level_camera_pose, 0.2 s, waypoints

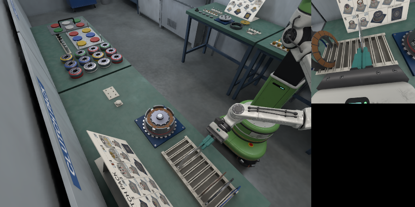R 235 735 367, -71 50 -50, -57 0 82, 5. Base. Camera 1721, 1 75 66, 100 -1 0
R559684342429550450443500582005 B500500500

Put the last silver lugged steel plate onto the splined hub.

R559684342429550450443500582000
